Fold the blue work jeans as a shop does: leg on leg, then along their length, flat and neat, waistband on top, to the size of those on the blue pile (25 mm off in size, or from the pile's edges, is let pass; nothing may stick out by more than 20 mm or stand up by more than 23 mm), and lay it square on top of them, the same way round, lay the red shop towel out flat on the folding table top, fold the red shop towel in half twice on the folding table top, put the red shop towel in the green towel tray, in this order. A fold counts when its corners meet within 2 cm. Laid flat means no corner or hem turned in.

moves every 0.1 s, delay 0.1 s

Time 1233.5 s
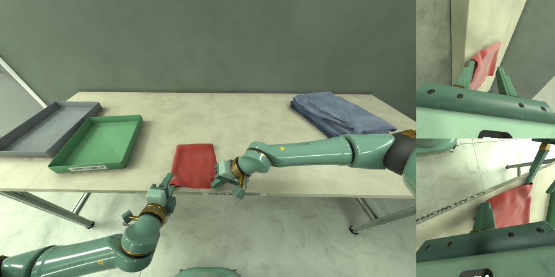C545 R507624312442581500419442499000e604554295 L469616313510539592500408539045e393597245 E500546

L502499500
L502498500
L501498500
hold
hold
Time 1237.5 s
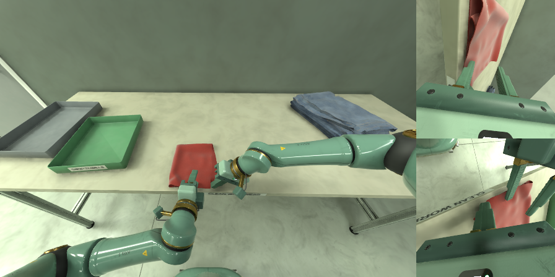C545 R506624311442581500419442499000e604554295 L491615316512538592500408538045e414608251 E500546

L495501500
L495501500
L495500499
L495500499
L495501500
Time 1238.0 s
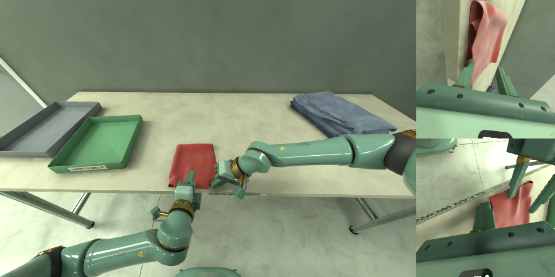C545 R506624311442581500419442499000e604554295 L488615316512538592500408538045e412607251 E500546

L496501500
L497500500
hold
hold
hold
L500495500499499501500
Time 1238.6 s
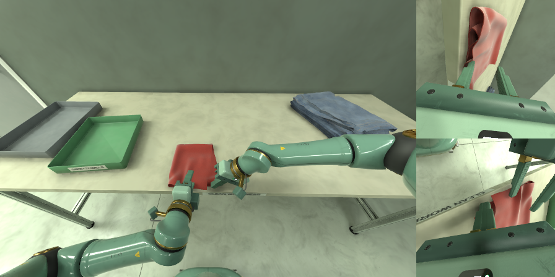C545 R506624311442581500419442499000e604554295 L487615316512538592500408538045e411607250 E500546

L500490499
L496490497
L491493494
L486496492e486494497
L485498491
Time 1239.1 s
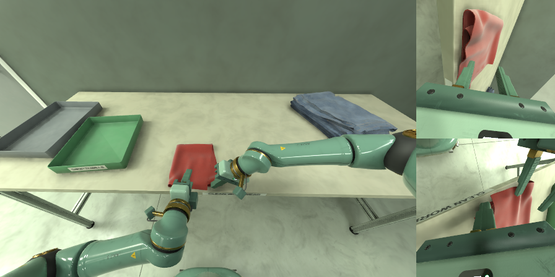C545 R507624311442581500419442499000e604554295 L485611314511539592500408539045e409606249 E500546

L485500491
L485502490
L486502491
L487502492
L488504492
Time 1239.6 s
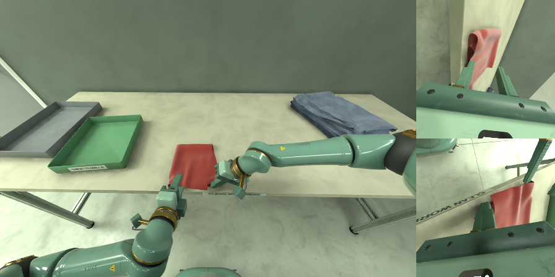C545 R507624311442581500419442499000e604554295 L477612309511539592500408539045e400603245 E500546

L490506492
L495504495
hold
hold
hold
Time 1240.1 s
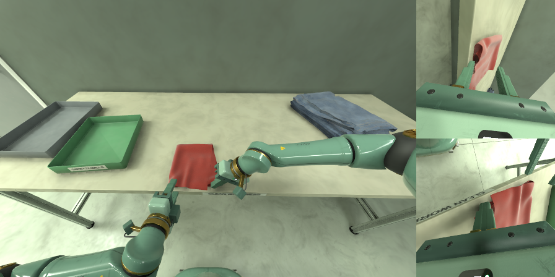C545 R507624311442581500419442499000e604554295 L474614307511539592500408539045e397601242 E500546

L499496504
L498492508
L497492510
L498494511
L498496513
L498497514
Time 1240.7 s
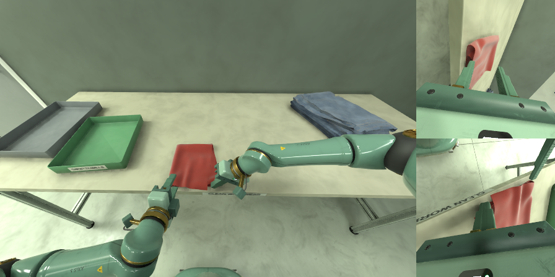C545 R507624311442581500419442499000e604554295 L473611311510539592500408539045e397600246 E500546

L498498514e498495511
L498500514
L499503512
L499506509
L500510505
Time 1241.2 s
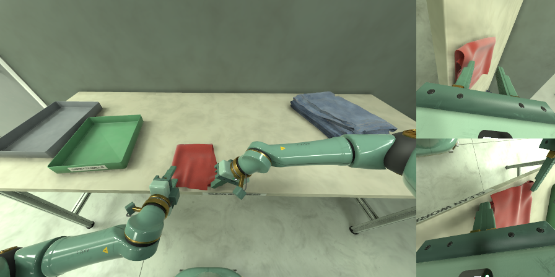C545 R507624311442581500419442499000e604554295 L472611318511539592500408539045e397598250 E500546

L499512501
L500508499
hold
hold
hold
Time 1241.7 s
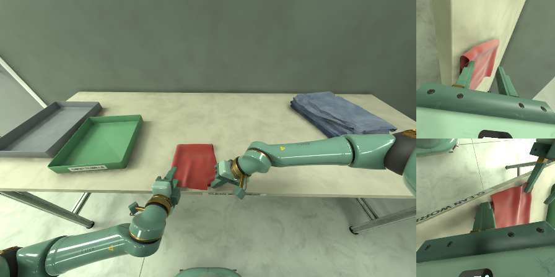C545 R507624311442581500419442499000e604554295 L472615319511539592500408539045e397598249 E500546

hold
L500501500
L500502500
L500503500
hold
L500502500
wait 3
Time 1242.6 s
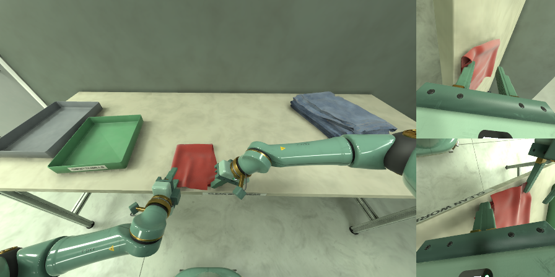C545 R507624312442581500419442499000e604554295 L472615319511538592500408539044e396599249 E500546

L499502500
L498501499
L497501499
L496502499
L496502500
L496501500
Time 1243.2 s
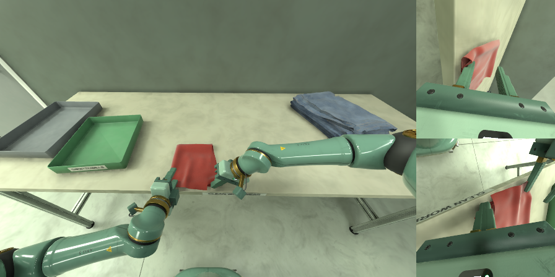C545 R506624312442581500419442499000e604554295 L471615319511538592500408539044e395598249 E500546

L496501499
L496501499
L496501498
L497501498
L498501499
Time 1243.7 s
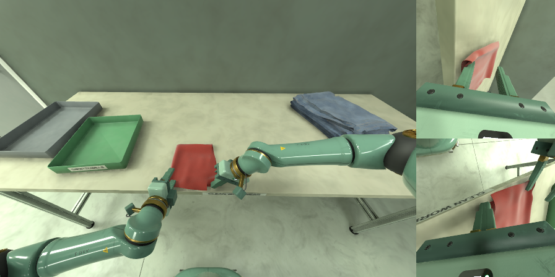C545 R506624311442581500419442499000e604554295 L469615318511538592500408539044e394597248 E500546

hold
hold
L498502499
L497502499
L497502499
L496502499
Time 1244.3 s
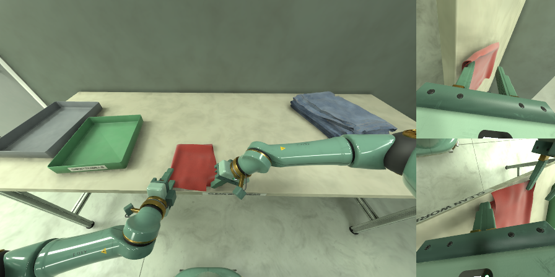C545 R506624312442581500419442499000e604554295 L468616318511538592500408538044e393596248 E500546

L496502498
L496501498
L496501499
L497501499
L498501499
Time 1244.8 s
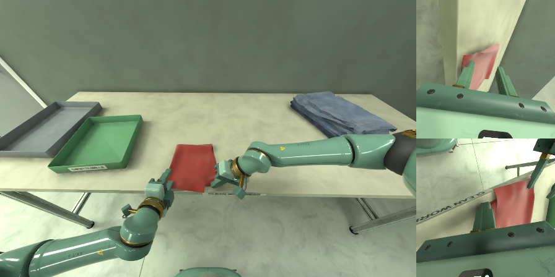C545 R506624311442581500419442499000e604554295 L467616318511538592500408539045e391595247 E500546

L499501500500500501500
L499501500
hold
R500502499 L499500500
R500500500 L499495500
R501498500 L499491499
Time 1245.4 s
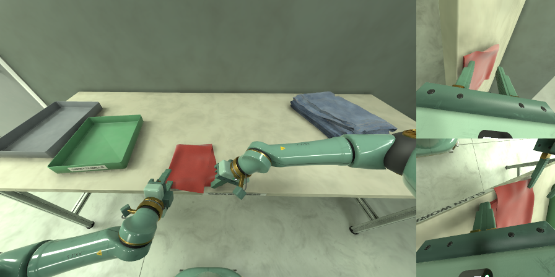C545 R507623311442581499419442499000e604553295 L466615317511539592501408539045e391595247 E500546

R500495500 L500490497
R500494499 L502492493e500499501
R500494499 L504495490
R500494499 L506496487
R500494499 L506499486
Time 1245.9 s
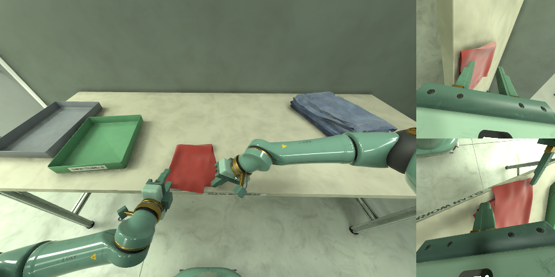C545 R507621311442581499419442499000e604552295 L468612313510539592501408539045e392596246 E500546

R500494500 L506500486
R499493500 L506502486
R499493500 L506503487
R499494499 L505505490
R499494498 L505506494
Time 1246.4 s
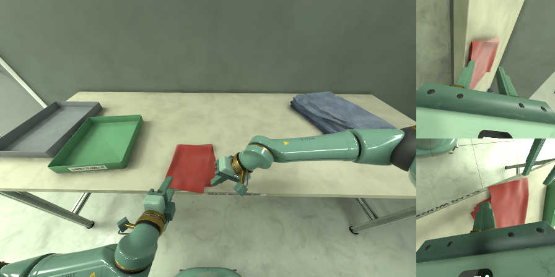C545 R506618311442581499419442499000e604550295 L471613307510539592501408539045e394599242 E500546

L503505497
hold
hold
hold
R503500504 L498496503
R505501508 L495493506500501499500
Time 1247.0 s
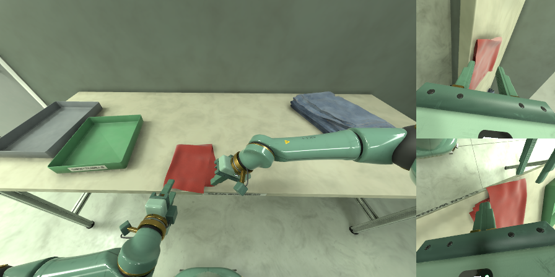C545 R506617311442581499419442499000e605550295 L472614306510539592501408539045e395599242 E500546

R505501509 L493494508
R504501508 L492498508
R504501508 L492499509
R504501507 L492499511
R503502507 L492500512
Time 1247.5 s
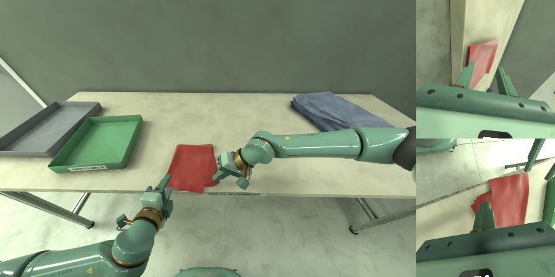C545 R509617316442581499419442499000e605550295 L468612311512538592500408539045e391595244 E500546

R502502506 L493500511
R502504506 L495499509
R502506505 L495501507
R501508505 L496506505e497496504
R500509504 L497510503
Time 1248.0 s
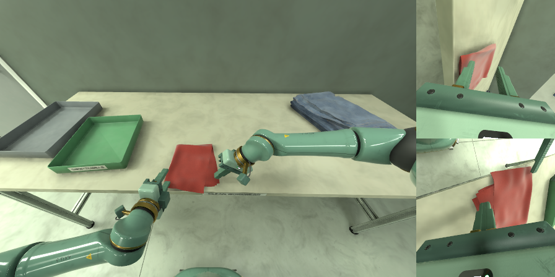C545 R510620319442581499419442499000e605551295 L464613316512539592500408539045e388592246 E500546

R500506502 L498507501
L500503499
hold
L500500499
hold
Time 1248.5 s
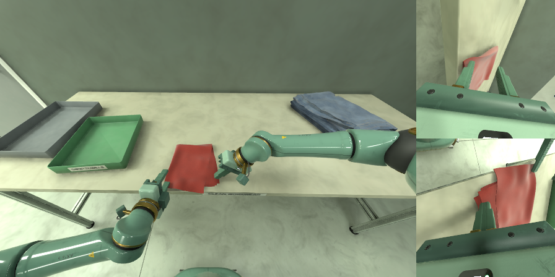C545 R510622320442581499419442499000e604552295 L464615316512539592500408539045e388592246 E500546

hold
R501501500
R501502500 L501500500
R501503499 L501501500
R500503499 L501502500
R501503499 L501502499
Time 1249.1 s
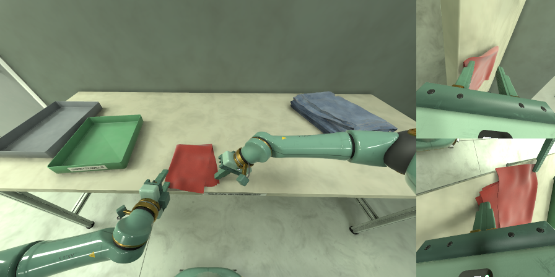C545 R510623320442581499419442499000e604553295 L464616317512538592500408539045e388592246 E500546

R501503500 L500502499
hold
hold
R499501500
R498501499500500499500
R497501498
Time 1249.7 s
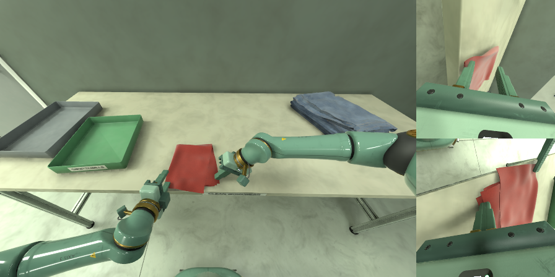C545 R510623320442581499419442499000e604553295 L464616317512538592500408538044e388593246 E500546

R497501498
R497501498
R496501498
R496502498
R497502498
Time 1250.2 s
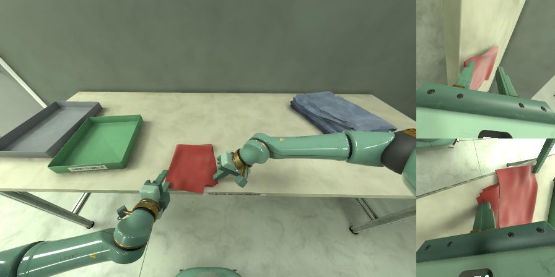C545 R509623319442582499418442499000e603553295 L464616317512538592500408538044e388593246 E500546

R497502498
R497502498
R498502498
hold
R499502499
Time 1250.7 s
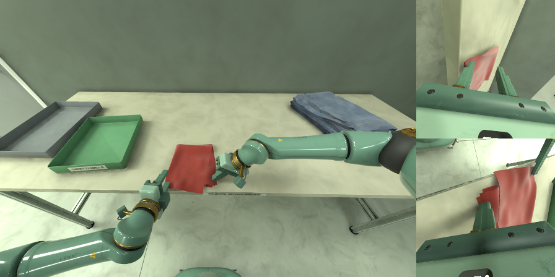C545 R508623319442582499418442499000e602553296 L464616317512538592500408538044e388593246 E500546

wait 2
R501501500
R502501500
R503500500
R503500501
R503500502
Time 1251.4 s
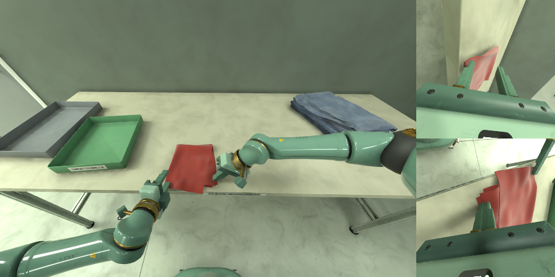C545 R509623319442582499418442499000e603553295 L464616317512538592500408538044e388593246 E500546

R503500502
R503500501
R503500501
hold
R501500500
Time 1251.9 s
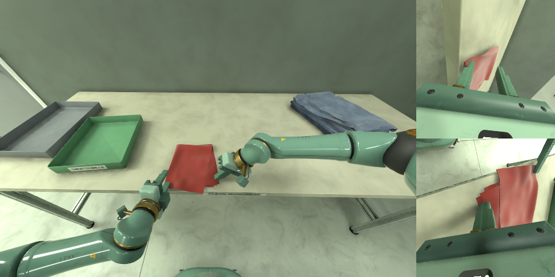C545 R510623320442582499418442499000e604553295 L464616317512538592500408538044e388593246 E500546

hold
hold
R500497500
R500495500
R500494500
hold
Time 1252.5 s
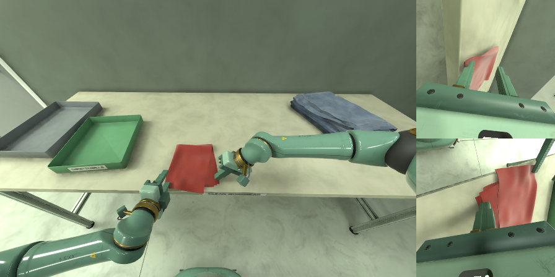C545 R510622320442582499418442499000e604552295 L464616317512538592500408538044e388593246 E500546

R502499500
R505500501
R507501501
R507501502
R507502502
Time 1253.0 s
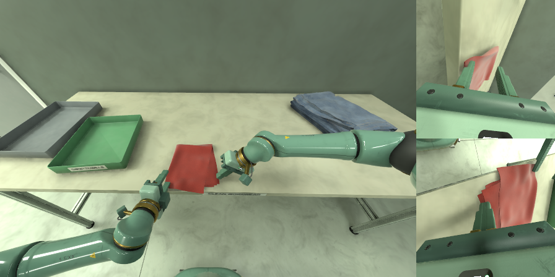C545 R513622320442582499418442499000e606552293 L464616317512538592500408538044e388593246 E500546

R506502501
R504503500
R502504500
R501503500
hold
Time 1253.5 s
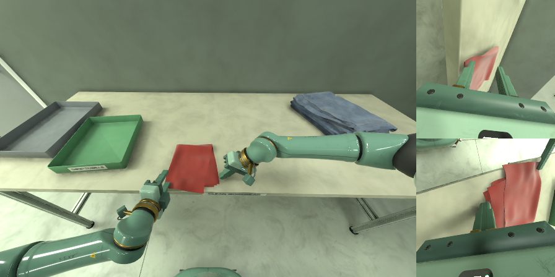C545 R515624321442582499418442499000e607553293 L464616317512538592500408538044e388593246 E500546

hold
R499501500
R498502500
R498501500
R497501500
R496501500
R495501500
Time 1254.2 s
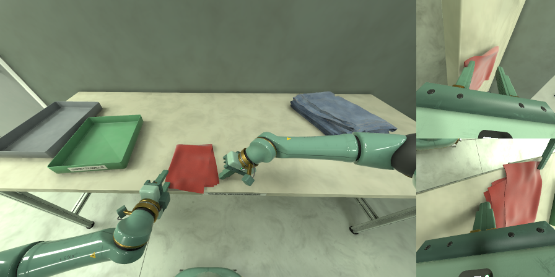C545 R514624321443582499418443499000e606553293 L464616317511538592500408538044e388593246 E500546

R495501500
R495501500
R495501499
R496501499
R496501499500500501500e497499502
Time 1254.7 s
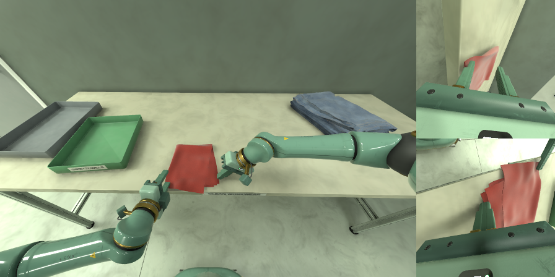C545 R512624321443582499418443499000e605553294 L464616317511538592500408538044e388593246 E500546

R495501499
R494501498
R494501498
R495501498
R496502498
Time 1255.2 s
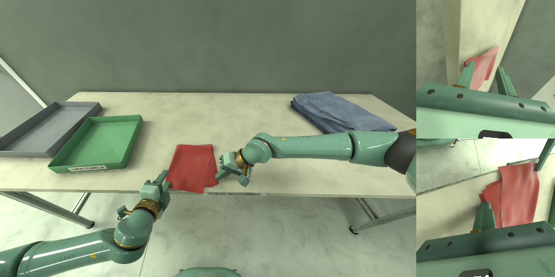C545 R510624320442582499418442499000e604553295 L464616317512538592500408538044e388593246 E500546

R496501498
R495501497
hold
R497502498
hold
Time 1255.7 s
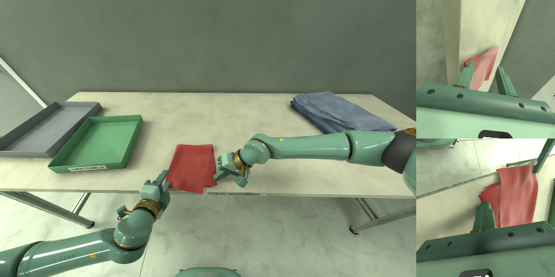C545 R509624319442582499418442499000e603553295 L464616317512538592500408538044e388593246 E500546

hold
L501493499498501500503
L503485498497502501492
L512485496496505502500
L521492494494509503483
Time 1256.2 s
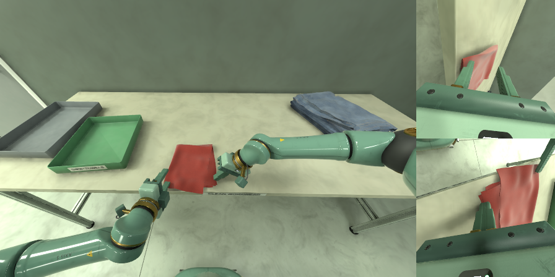C545 R509624319442582500418442499000e603553295 L465612316513541590502409541036e389592247 E500546

L528496492493511503500e510503516
L529500492493511503492
L527502493493511503500
L526503494493510503491
L526504495494510503500
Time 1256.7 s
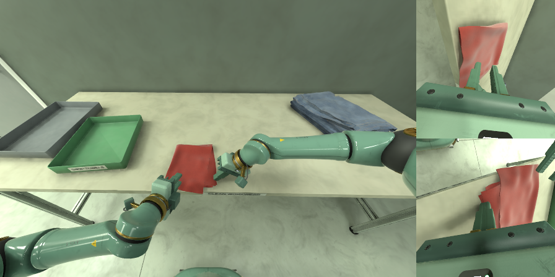C545 R509624319442582500418442499000e603553295 L480612312527553581516415550012e395595255 E500546

L525505496494510503495
L525506496494510502500
L525507497494510502495
L525507498495508502500
L525507498496505501500e520505514
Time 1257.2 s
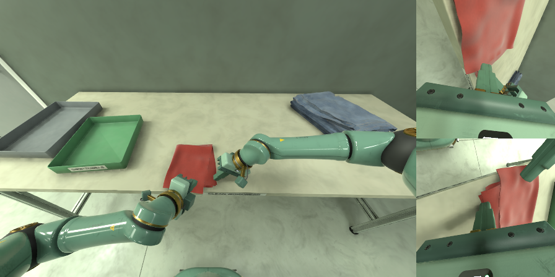C545 R509624319442582500418442499000e603553295 L494615311537562569530422555000e404597263 E500546

L525505500498502501500
L524504502
L519507502
L512511501
L505509500
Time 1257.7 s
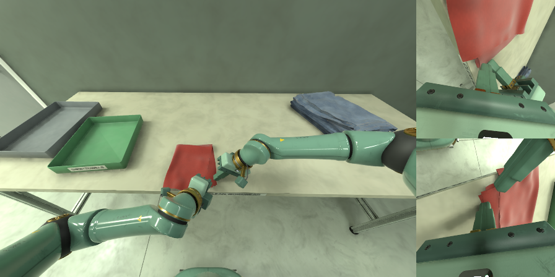C545 R509624319442582500418442499000e603553295 L506619311538565566532424556000e414601266 E500546

hold
hold
hold
L499500498
L499501497
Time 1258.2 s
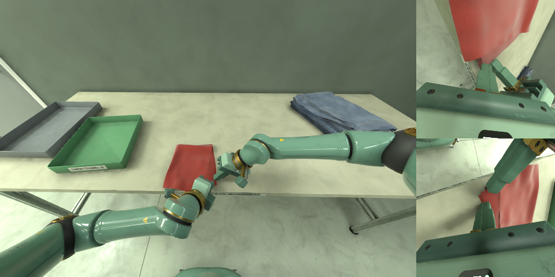C545 R509624319442582500418442499000e603553295 L507621311538565566532424556000e414601266 E500546

L499502498
L499503499
L499504499
L499503499
L499502499
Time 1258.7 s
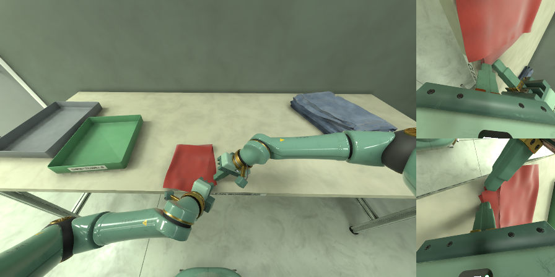C545 R509624319442582500418442499000e603553295 L506622311538564566532424556000e414601265 E500546

hold
hold
L501501500
L503501501
L504501501
L503501502
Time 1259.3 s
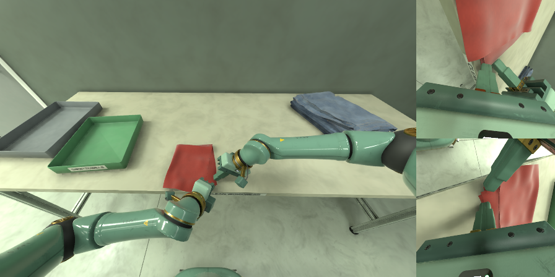C545 R509624319442582500418442499000e603553295 L507622311538564566532423556000e415602266 E500546

L503501502
L504501501
L505502501
L505502502
L505502502
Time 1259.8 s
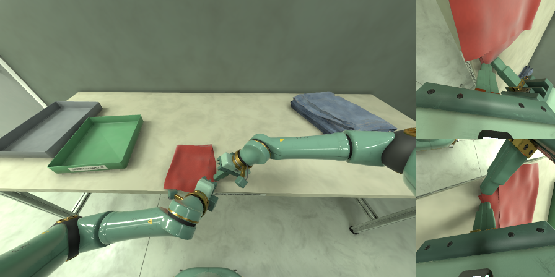C545 R509624319442582500418442499000e603553295 L509622312538564566532423556000e417602266 E500546

L505502502
hold
hold
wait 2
L500496499
L500491499
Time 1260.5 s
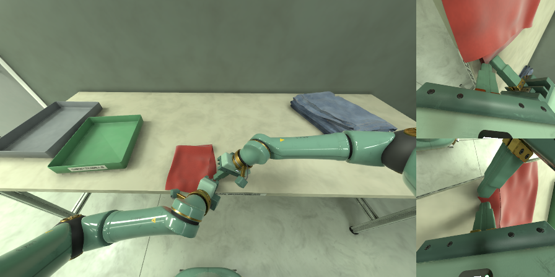C545 R509624319442582500418442499000e603553295 L510622312538564566532423556000e419603267 E500546

L499490499
L496494497
L492497496500501499500
L489498495
L488499494
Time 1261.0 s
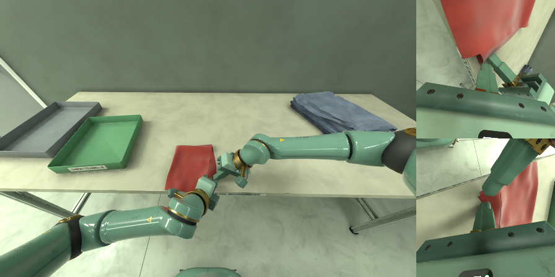C545 R509624319442582500419442499000e603553295 L508619311539564566532423556000e416602266 E500546

L487500494
L487500496
L487499497e487494499
L488500498
L489501499
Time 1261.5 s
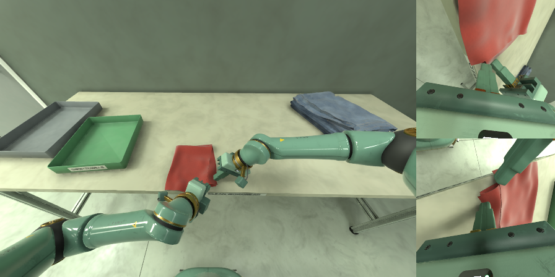C545 R509624319442582500418442499000e603553295 L502618308540564566532423556000e408599264 E500546

L493501499
hold
R498502499
hold
L500500500
L502501500
L504502500
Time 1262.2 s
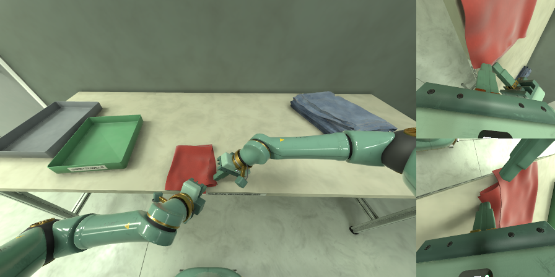C545 R509624319442582499418442499000e603553295 L500619308539564566532423556000e407599263 E500546

L504503500
L503504500501499500500
L502504500
L501504500
L500504500
